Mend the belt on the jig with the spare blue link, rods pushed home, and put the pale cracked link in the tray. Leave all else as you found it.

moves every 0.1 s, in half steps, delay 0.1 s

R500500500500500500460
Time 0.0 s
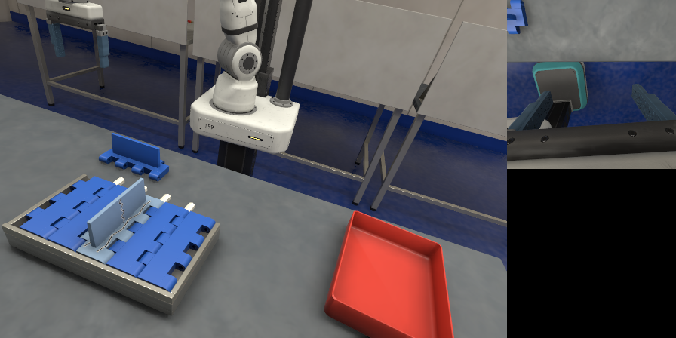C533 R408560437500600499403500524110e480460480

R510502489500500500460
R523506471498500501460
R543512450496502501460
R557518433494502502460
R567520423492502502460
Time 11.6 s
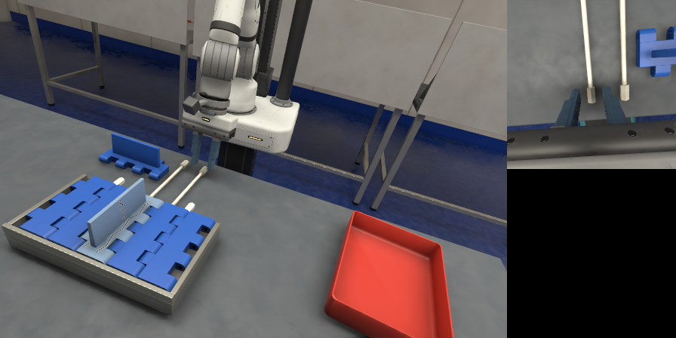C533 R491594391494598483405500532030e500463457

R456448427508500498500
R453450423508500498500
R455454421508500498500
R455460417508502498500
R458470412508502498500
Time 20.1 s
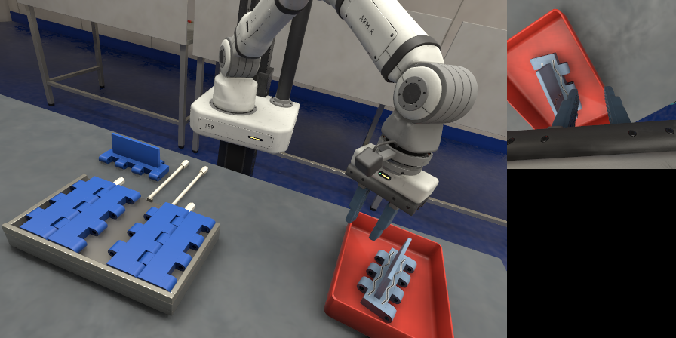C533 R562579340500600500436500577035e531491422

R402500551502526499500
R402500551502528499500
R402500551501528502500
R402500552501528502500
R402500552501528502500
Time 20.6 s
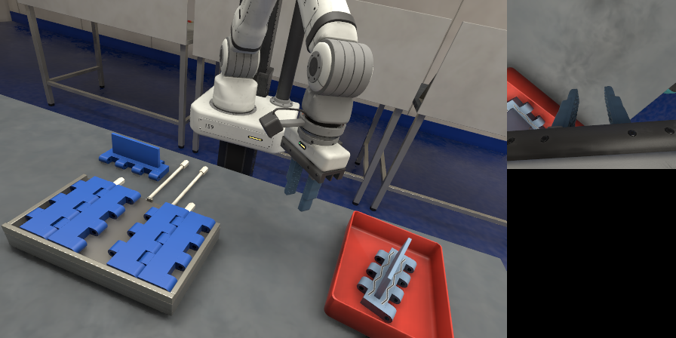C533 R536579352500600500457500590035e517477433

R402500551500526500500
R402500551500526500500
R402500551500528500500
R403500550501528502500
R403500550502528501500
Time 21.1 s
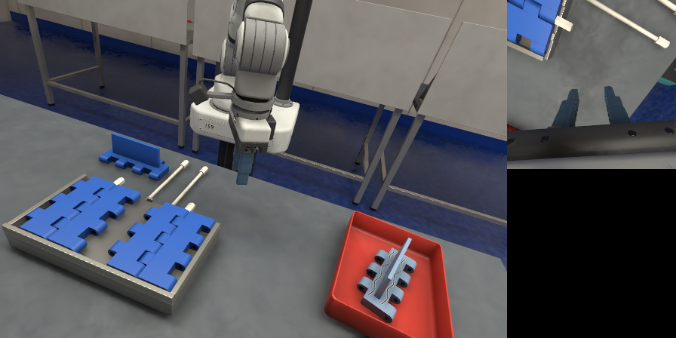C533 R509580366500600500481500598035e506469444

R402500551502528501500
R402500551500526500500
R402500551500526500500
R403500550501526502500
R403500550501528502500
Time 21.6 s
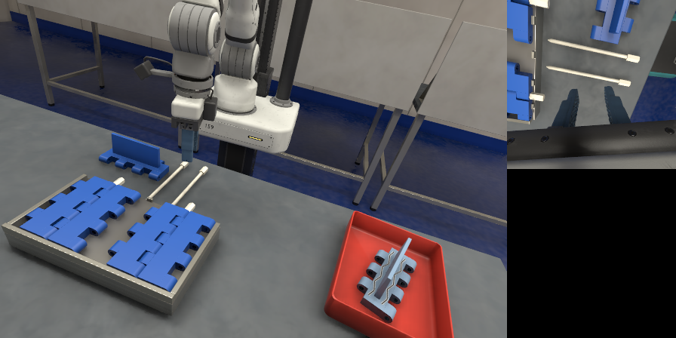C533 R483580379501600500506500600035e496465452

R403500550501526502500
R407500547500524500500
R419500540500520500500
R436500531501516502500
R463500518501510502500
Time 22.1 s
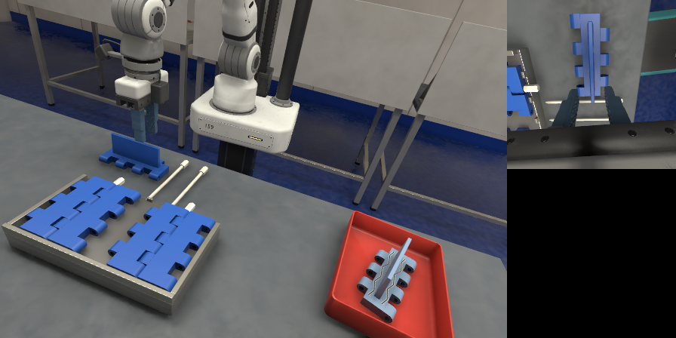C533 R458580391501600500529500596035e488463458

hold
hold
R502500499
R500502500500500500495
R499514498
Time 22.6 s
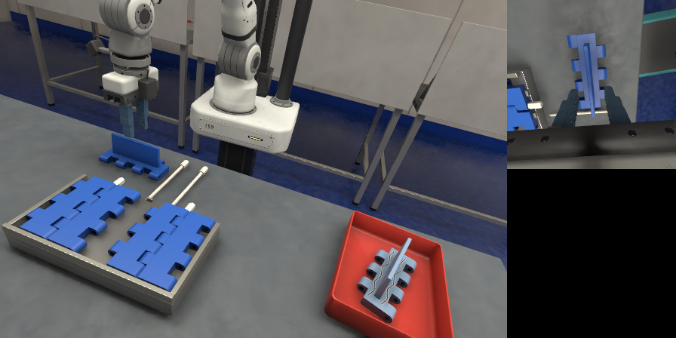C533 R454580393500600500533500594035e486463459

R499528496500500500487
R499536496
R498538499
R500536500
R499532498500498500478
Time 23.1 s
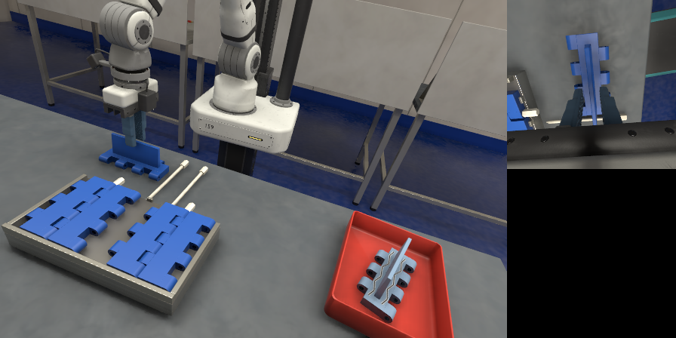C533 R453587393500600500533500594022e484466455

R500520500
hold
hold
R500498500
R500480500
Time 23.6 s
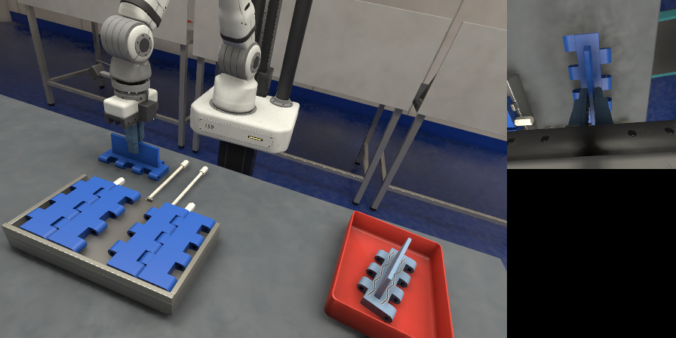C533 R453591393500600500532500595007e483467452

R500458500
R501434498501498502500
R501422489501492502500
R507432463500468500500
R514456436499444498500
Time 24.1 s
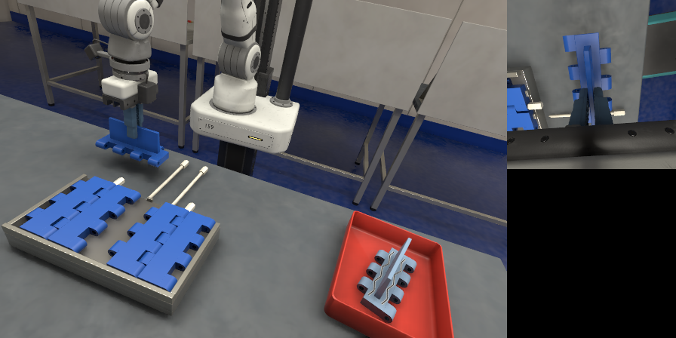C533 R454579392499600500530500595007e486464458

R517482421502432499500
R518494417500428500500
R517498421499426498500
R517500423499426498500
R517500423500426500500
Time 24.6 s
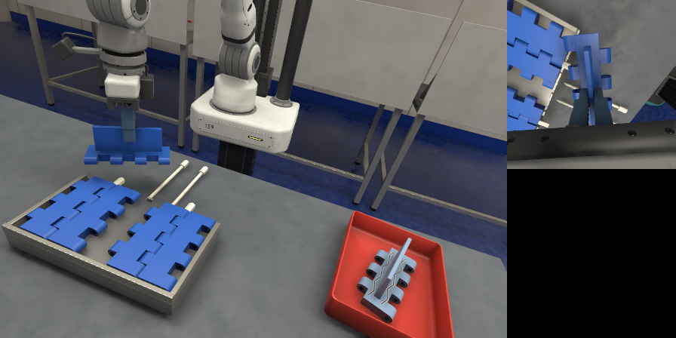C533 R458573373500600501470499596007e487468448

R517500423500426500500
R517498421499426498500
R516500419499428498500
R518506419498434501500
R519512421498446501500
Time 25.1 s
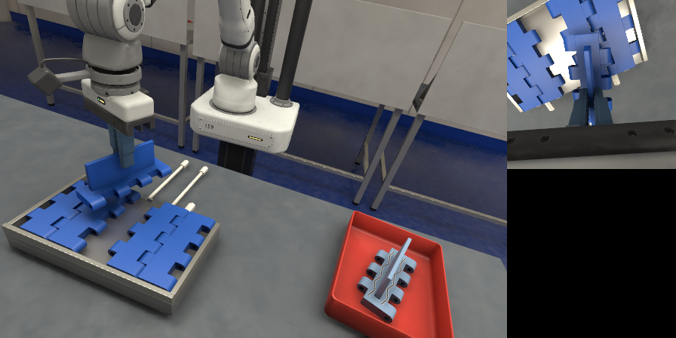C533 R463574352500600501417500556007e486477434

R514518436500468500500
R509522456
R505514478
hold
hold
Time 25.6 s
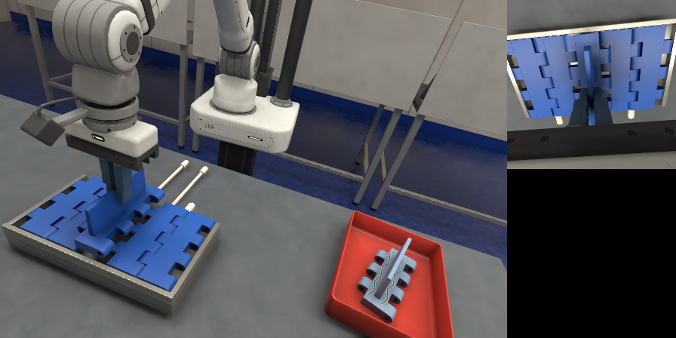C533 R466578337500600501405499532007e487487422

hold
hold
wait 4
R501502502498498501500
R501508504
R499512502498500501500
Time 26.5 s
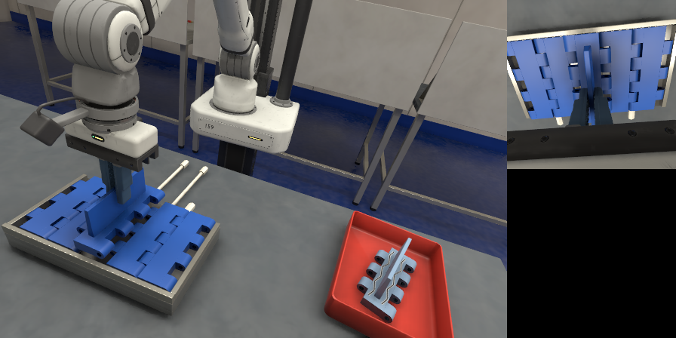C533 R466578337500600500405500532007e487487422

R498512501
R500510500
R500510500
R500514500
R500516500
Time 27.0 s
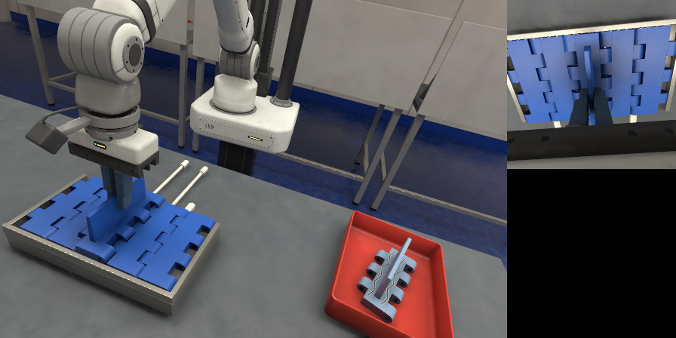C533 R466582337499600499405500532007e487488422

hold
R501502502
hold
hold
R500500500500500500518
hold
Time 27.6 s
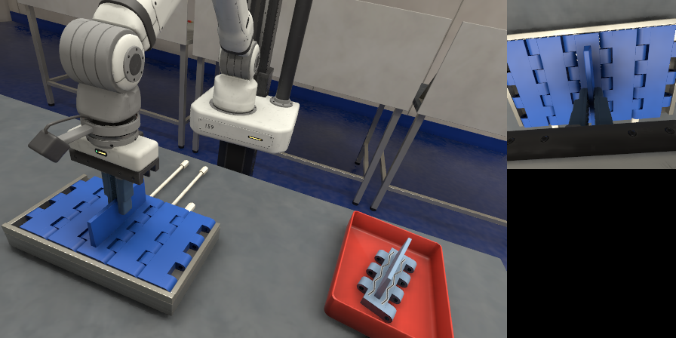C533 R466584338499600499405500532007e486488421

hold
hold
hold
hold
R501496502
R504482509
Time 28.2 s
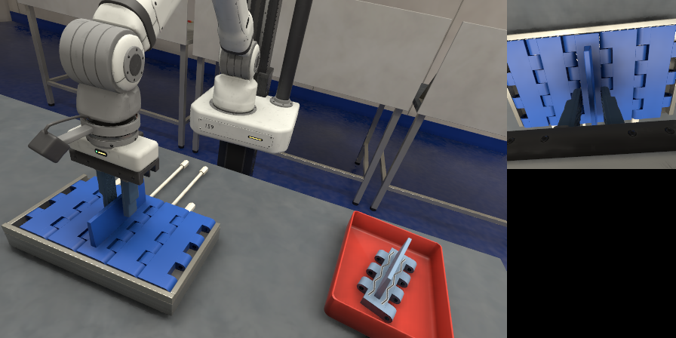C533 R466584337499600499405500532025e486488421

R508466523500500500505
R515456543498500501500
R523456564496500501500
R530472583494500502500
R533492595494500502500
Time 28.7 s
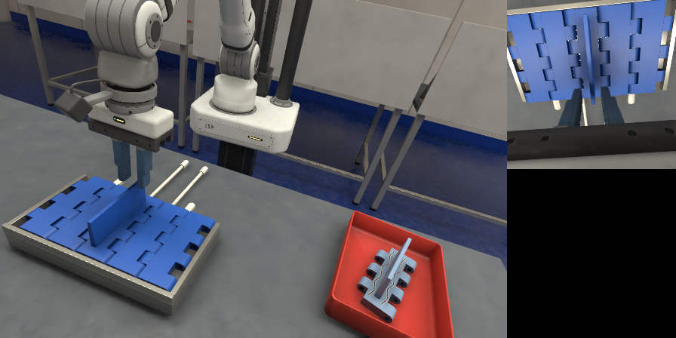C533 R470575348499600497405500532025e489479430

R536508598492500502500
R538516598492500502500
R541526595492500502500
R544536588492500502500
R545546583492500502500
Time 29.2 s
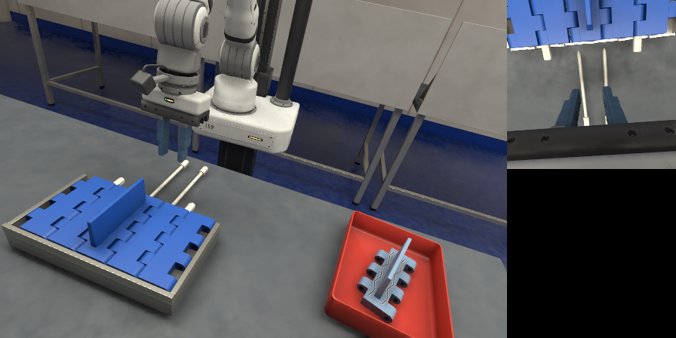C533 R480579373497599489405500532030e495465451

R544550582495500503500
R543550576495500503500
R540548568494500502500
R534538557494500502500
R524528543496500501500
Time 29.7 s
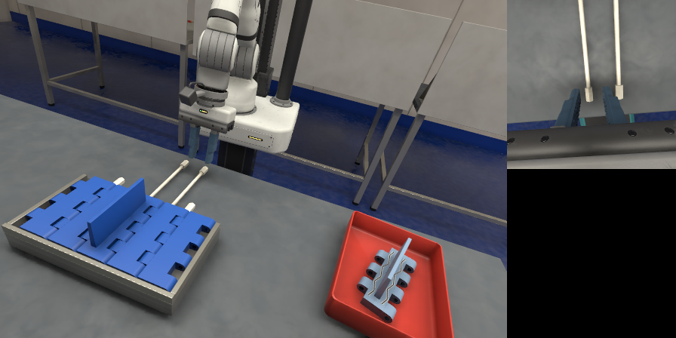C533 R491592393494598483405500533030e500461461

R512514524
R504506507
hold
hold
hold
hold
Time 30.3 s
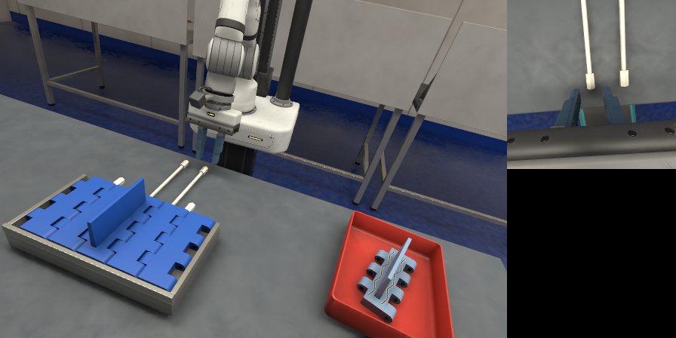C533 R493595397494598482405500533030e501461462

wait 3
R498510492500500500495
R496520485
R496528486
R499526496
R501514502
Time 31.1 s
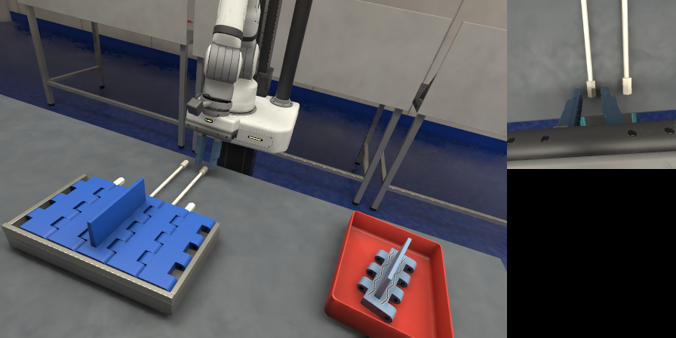C533 R492599395494598482405500533025e500463457

R501504502
hold
R500500500500500500475
hold
hold
hold
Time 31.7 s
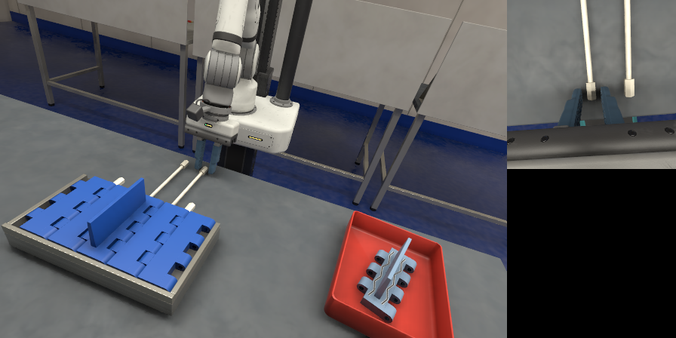C533 R492601395494598482405500533025e500464455

hold
hold
R500498500
R499484498498500501500
R499470496
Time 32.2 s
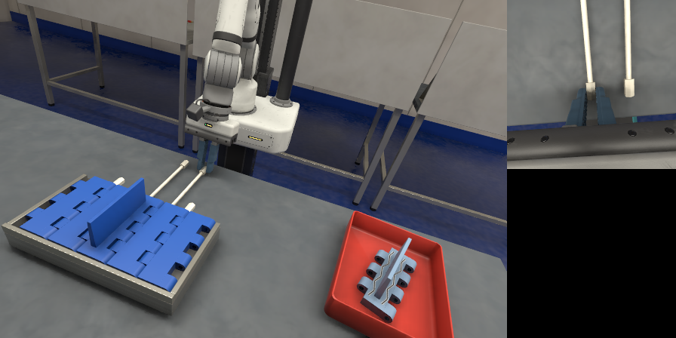C533 R492600395494598482405500533012e500464455

R497462497498500501500
R497464497498498501500
R499476496
hold
hold
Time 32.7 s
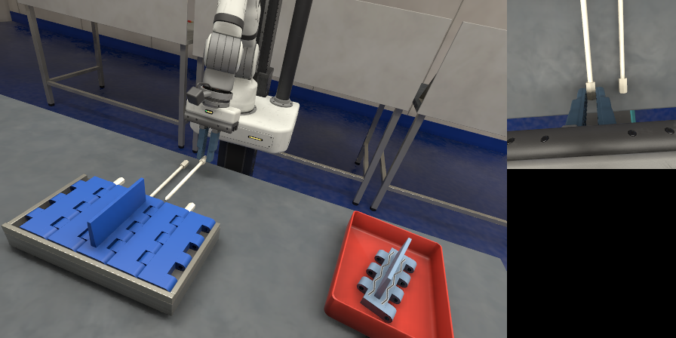C533 R492592394493598480405500532012e501461462

R500500500
hold
R495500495
R490500486
R491498482
R494500483
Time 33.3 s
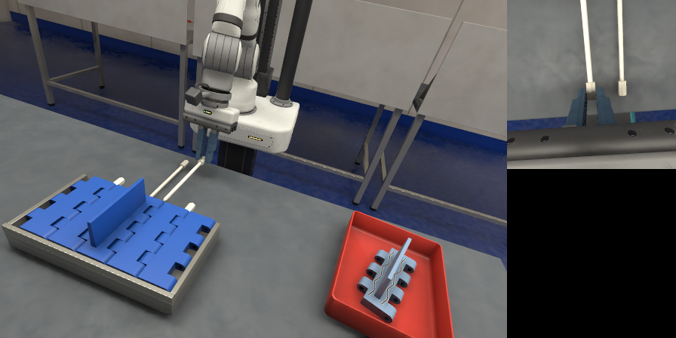C533 R491592393494598480405500532012e500461461

R495500489498500501500
hold
hold
hold
R496498485
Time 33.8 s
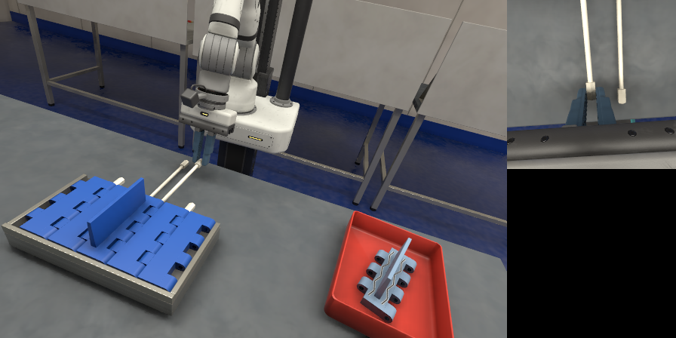C533 R490592391493598480405500532012e500462460

R489498468
R483500451
R480500441
R478500431
R474500426
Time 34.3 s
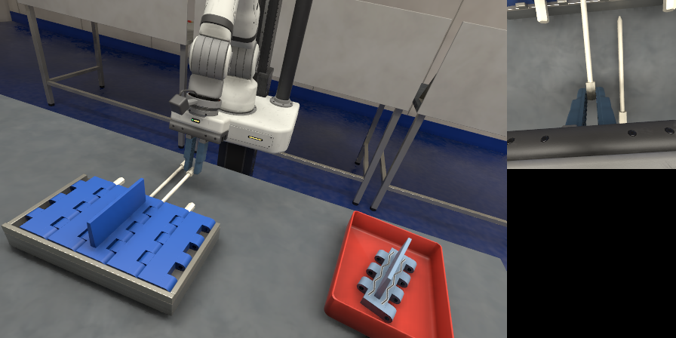C533 R487592379493598480405500532012e499464453

R474500424
R475500428
R479500437
R482500449
R486500462
